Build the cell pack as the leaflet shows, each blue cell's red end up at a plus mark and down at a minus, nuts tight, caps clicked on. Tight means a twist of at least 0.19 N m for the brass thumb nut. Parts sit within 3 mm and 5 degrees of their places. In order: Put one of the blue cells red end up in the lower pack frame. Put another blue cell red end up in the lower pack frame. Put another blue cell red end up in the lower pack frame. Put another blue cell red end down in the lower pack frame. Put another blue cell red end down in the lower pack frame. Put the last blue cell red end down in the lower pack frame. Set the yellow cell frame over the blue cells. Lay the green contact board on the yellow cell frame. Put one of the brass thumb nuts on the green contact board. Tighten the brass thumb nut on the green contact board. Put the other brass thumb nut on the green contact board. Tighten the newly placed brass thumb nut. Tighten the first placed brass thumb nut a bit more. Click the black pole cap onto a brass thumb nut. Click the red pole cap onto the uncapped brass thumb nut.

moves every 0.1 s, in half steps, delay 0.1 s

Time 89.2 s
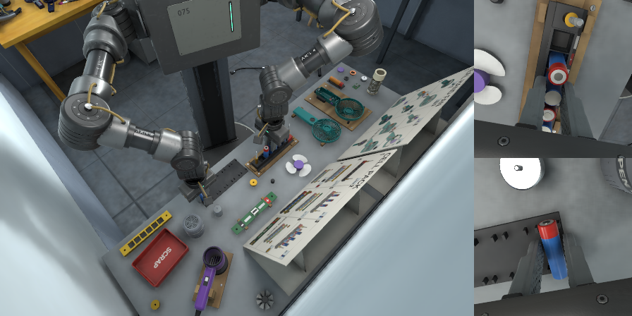C558 R457732353500600500427500432017e408625353 L517719395500600500432500573021e565615408

hold
R500500500
hold
R500490500 L500490500
R500472500 L500472500
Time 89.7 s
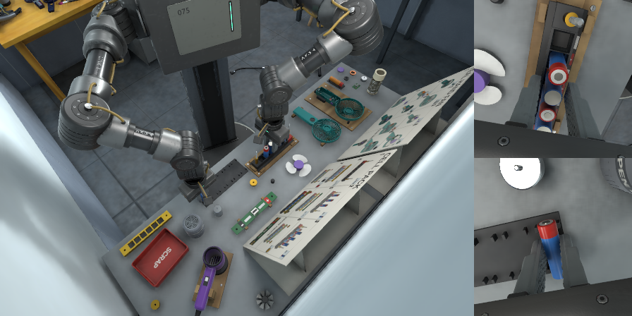C558 R457732353500600500427500432017e408625353 L517719395499600499432500573028e565614408

R503446501500502500500e495456503 L500458500
R505422502503504501500e494440505 L501456502
R513420503507512501500e499444507 L498450501500500500505
R522436504512524501500 L498436496497498504500
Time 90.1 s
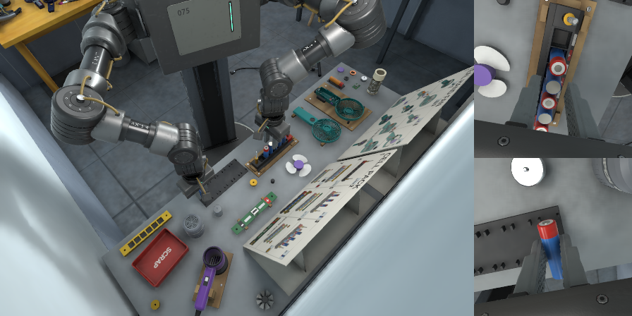C558 R457720353500600501425500433017e407615354 L517712395499600499432500573028e566608410

R532458506513532500500 L497434490491500509500
R538468505514536502500 L497442481483500515500
R541472506516538501500 L495456476476500519497e547480535
R544472507516540501500 L493466472473500522500e552492536
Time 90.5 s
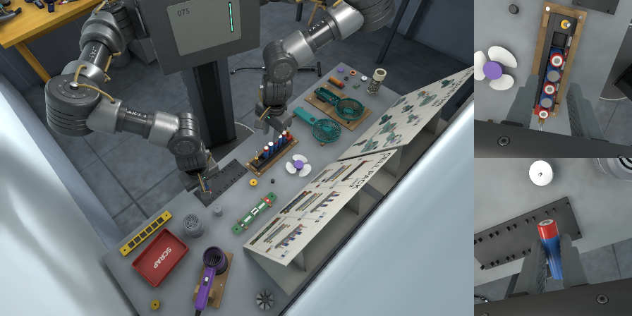C558 R464712354501600510413505451017e410613355 L516700392493599492432501573033e573601416

R542472508516540501500 L492470471471500523500
R541472506516540501500 L491470469471500523500
R540470504516540501500 L492468471470500524500
R541470506516538501500 L492468471471500526500
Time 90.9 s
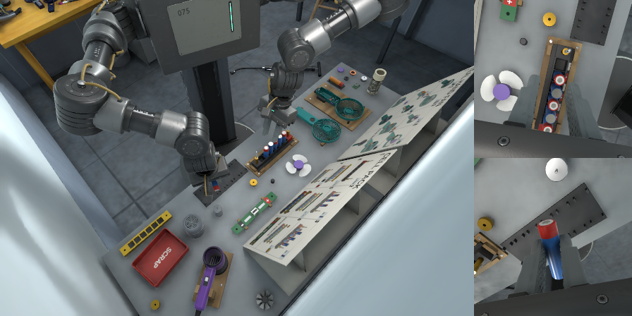C558 R472706355504598520403509478017e414614355 L514694386478594473431505573030e584603424

R544472507515538499500 L494466470471500526500
R541472506515538499500 L495466471471500523500
R540472504516540501500 L493466472471500523500
R540472504516540501500 L491466473471500523500
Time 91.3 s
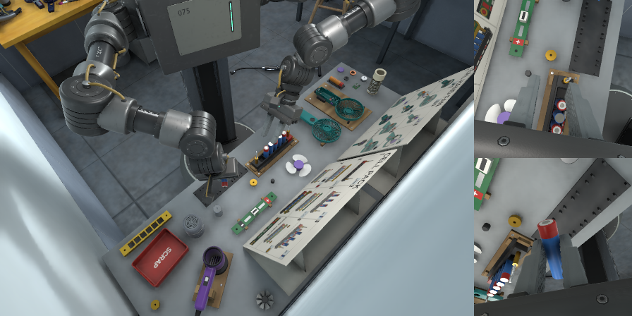C558 R480700357511595529401510505017e416615355 L513687380463581456430507572030e595610432

R543472505516538501500 L493466472470500524500
R545470504515538499500 L495464471470500524500
R543470505515538499500 L495466471471500523500
R542472503516540501500 L492470471473500522500e526554529
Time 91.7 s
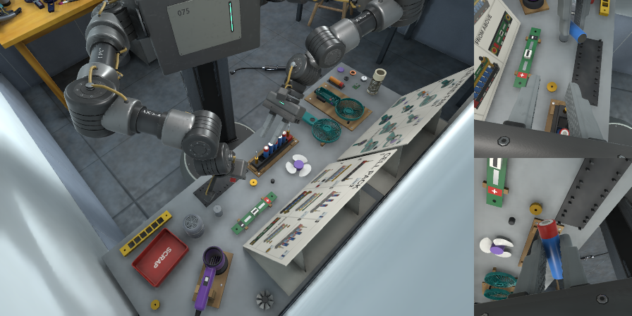C558 R489695357519592535406507532017e419617355 L511681375451564441429510570030e603621439

R542472503516540501500 L486482469478500518500
R541472502515538499500 L480500465486500512500
R537474502513534500500 L477510467493500508500
R526480503511526499500 L478512475
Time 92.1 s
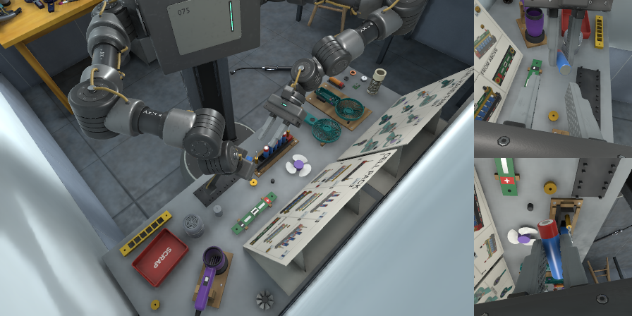C558 R497689358528588538417503556017e420619355 L508678369445551434428511569030e603629439

R517488503506514499500 L486510485
R507494501504506498500
hold
hold
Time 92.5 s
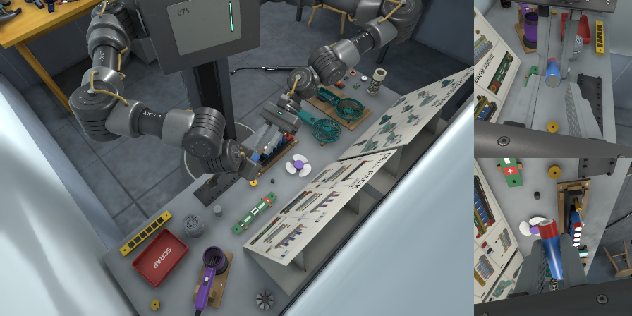C558 R500687358532586539423500564017e420619355 L506680366444550434428510569030e602631437

hold
L494504496
L490508489
L483512480499500498500
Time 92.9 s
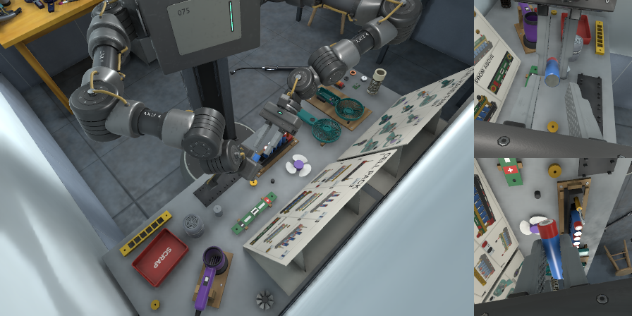C558 R500687358533586539423500564017e420620355 L505680365444550434428510569030e601632436

L480516474
L482516478
L487512484502498499500
L494506492
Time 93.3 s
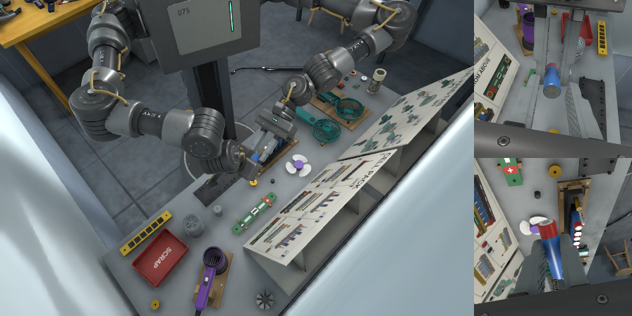C558 R500687358533586539423500564017e420619355 L502683361445550434428511569030e597634432

hold
L500500500
L500498500500500500470
hold
hold
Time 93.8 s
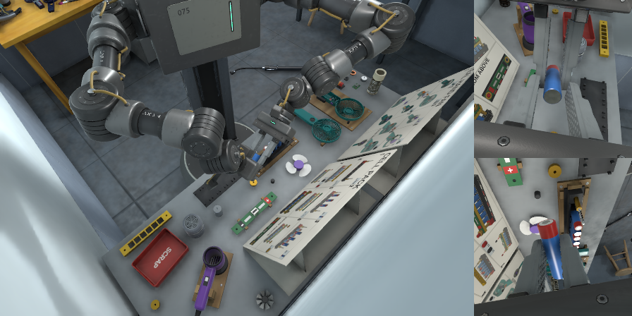C558 R500687358533586539423500564017e420619355 L501684360445551434428511568030e597634431

hold
hold
hold
R500500500498500501514
hold
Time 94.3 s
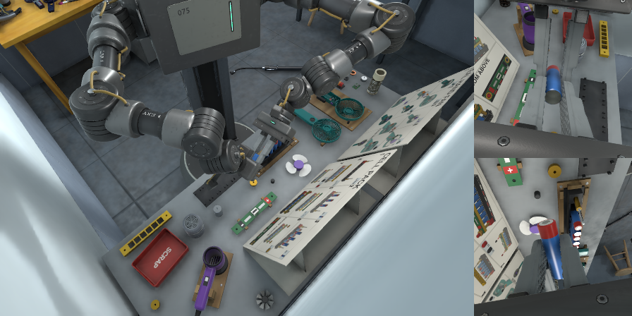C558 R500687358532586539423500564017e420619355 L502684360445551433428511568017e597634431

hold
hold
R497496499 L501498502
R489470488 L507494510
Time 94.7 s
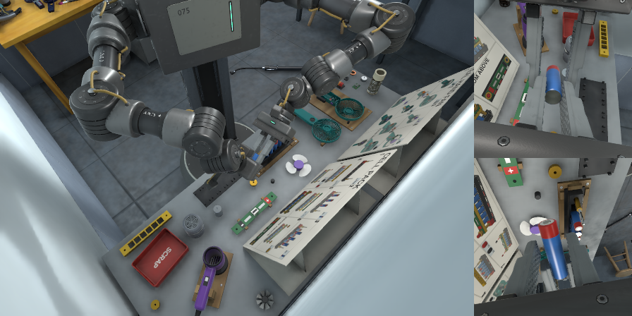C558 R500687358532587538423500564031e420619355 L501684360445551434428511568017e597633431

R478448478500500500509 L515490521503500496500
R467460474499502503500 L518490531511500490500
R453496479496502504500e470484497 L515496539519502484500e492432493
R430528473491502509500e453496495 L509506536527500478500e474414475
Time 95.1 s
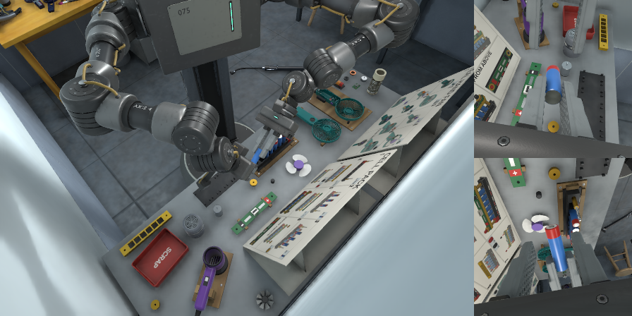C558 R494681354531587537424500564040e416614355 L505682366448558437428511569017e598626433

R408542464488504511500e436502494 L505516531532500475500e460414464
R394548459487504513500 L501520529533500472500e447422457
R388550460487504513500 L502520530533500472500e441426458
R390548459487504513500 L503518532533500472500
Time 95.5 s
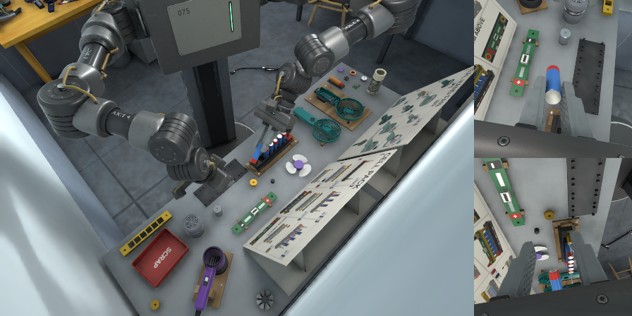C558 R475690346525593529425499566040e403615354 L506686372460578451430508571017e589611426

R390550459485504514500 L506516533533500472500
R389550458485504514500 L506516533535500471500
R389550458485504514500 L506516533533500472500
R387548458485506514500 L504516534533500472500
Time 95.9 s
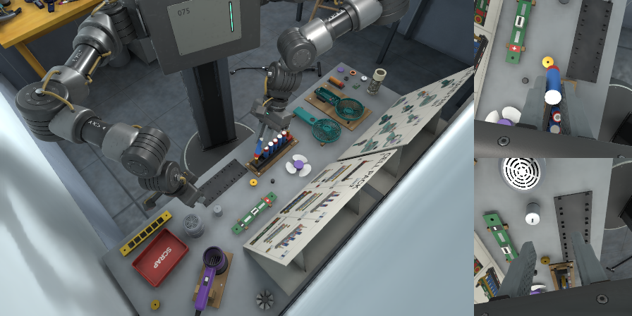C558 R453700338517597519427499568040e390618355 L507689378476592471431505573017e577601419

R390548459485506514500e442508509 L504516534533500472500
R391548461485504514500 L504514534534500474500
R392548458485504514500 L506512533532500475500
R392548458485504514500 L504510525525500478500
